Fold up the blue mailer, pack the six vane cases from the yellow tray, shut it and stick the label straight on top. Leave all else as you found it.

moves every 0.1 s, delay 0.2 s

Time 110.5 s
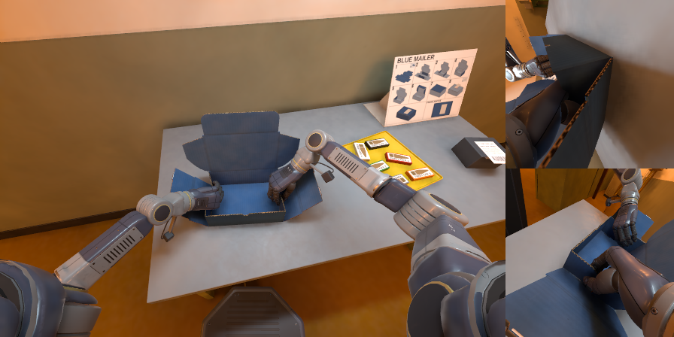C553 R523655331500598481405495470000t516544623i520556627m503554625r488544620l472550609e590600291 L462657340499561579402484511000t515457622i523443626m503449625r488454622l473452609e393612244 E500553

R500500500500500500500
Rt501531483r500501500
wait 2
Rt501524488i499480492m501494497
Rt500508497i500493498m500498499r500499500
Rt500499500i501501500m500501500r500501500l500501500
Rt500498500i501502500m500502500r500502500l500503500
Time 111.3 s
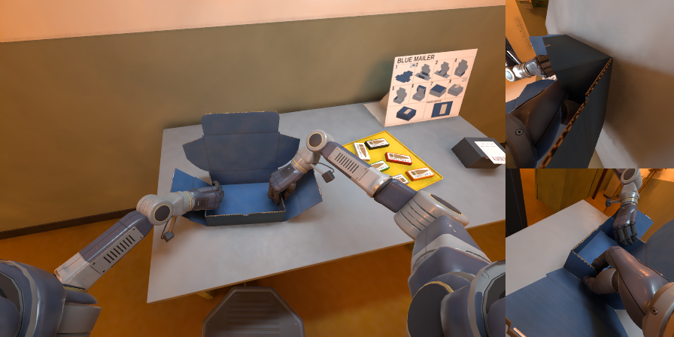C553 R523655331500598481405494471000t515543623i519557627m504555625r488545620l472550609e590600291 L462657340499561579402484511000t515457622i523443626m503449625r488454622l473452609e393612244 E500553

Rt500497500i500503500m500503500r500504500l500504500
Rt500497500i500504500m500504500r500505500l500505500
R499500500t500486500i500513499m500511500r499519502l500515500
Rt499479501i501518499m500516500r500523502l500521500
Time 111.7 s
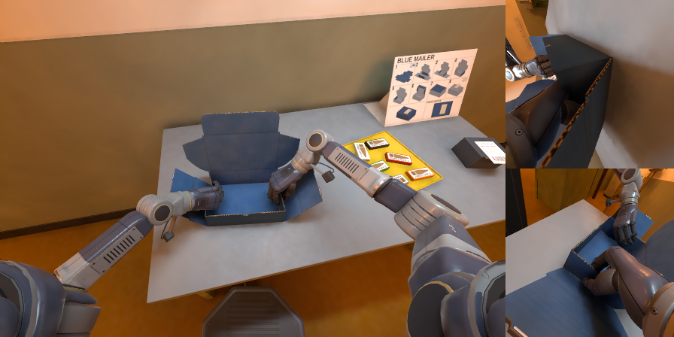C553 R523655331500598481405495470004t516540624i520560627m503558625r488548620l472554609e590600291 L462657340499561579402484511000t515457622i523443626m503449625r488454622l473452609e392612243 E500553

Rt499475501i500517499m500519500r500525501l499523501
Rt499482500i501513499m500515500l499516500
Rt500486500r500512500l501512499
Rt500490499r500507500l501506499
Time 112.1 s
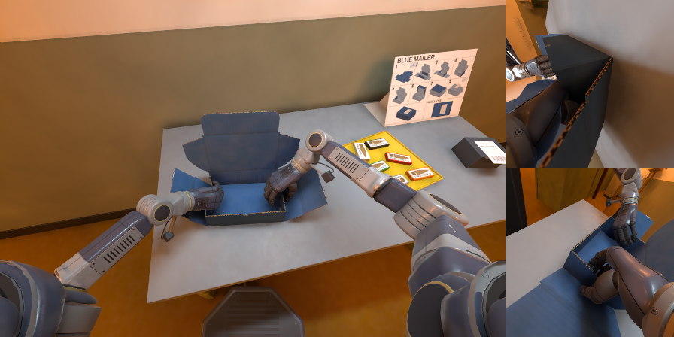C553 R523655331500598481405495470047t515517625i520580626m503578625r488575622l471579610e590600291 L462657340499561579402484511000t515457622i523443626m503449625r488454622l473452609e393612243 E500553

Rt500492500
Rm501501500
R500499499i500499500
R502494498502502502500t500499500
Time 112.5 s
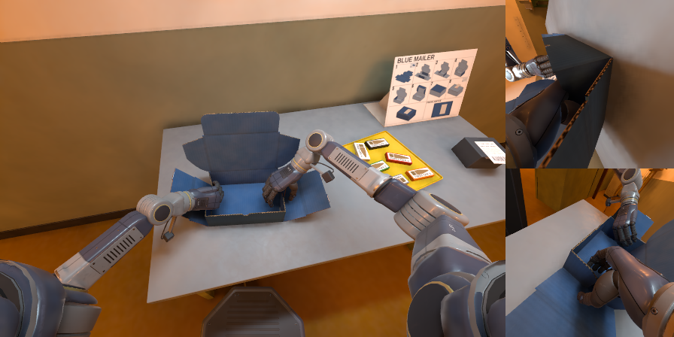C553 R523655331500598481405495470060t515508624i521583625m504582625r488582622l472585609e590600291 L462657340499561579402484511000t515457622i523443626m503449625r488454622l473452609e393612243 E500553

R504486497504504506500
R505471496505507512500t500503500
R507458495505509514500t500504500e521506470
R517456498506511509500t500504500e523500471
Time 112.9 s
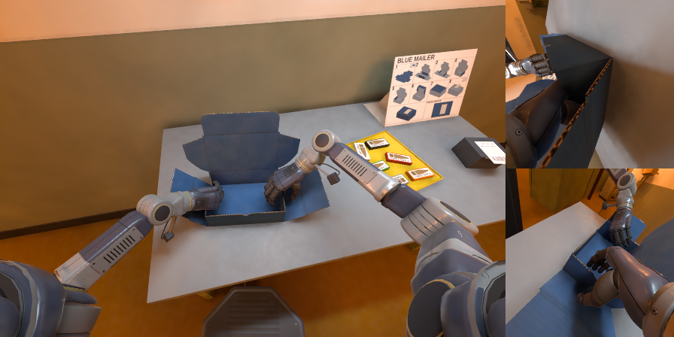C553 R524648330490599486404487476060t515507624i521582625m504582625r488582622l472585609e596602284 L462657340499561579402484511000t515457622i523443626m503449625r488454622l473452609e393612243 E500553

R527459502508512502500e524493475
R535464506508513496500e524487479
R540470508508512493500e521485482
R545479508506509498500e516491479
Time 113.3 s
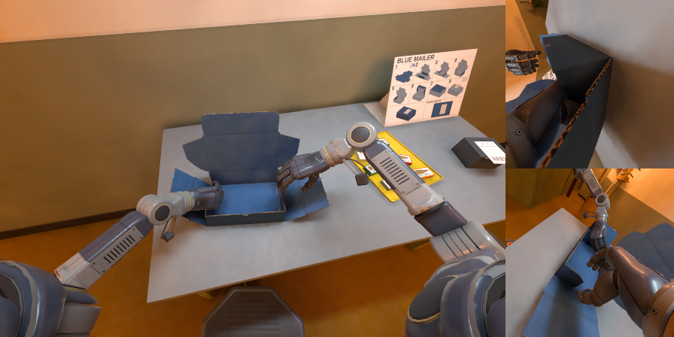C553 R535630332484599501402484492056t515511624i521582625m504582625r488582622l472585609e606600273 L462657340499561579402484511000t515457622i523443626m503449625r488454622l473452609e392612244 E500553

R550488507504506505500e511499476
R554498506502502512500e504507478
R555506505500499518500e499509485
R552513505500498520500e497508494
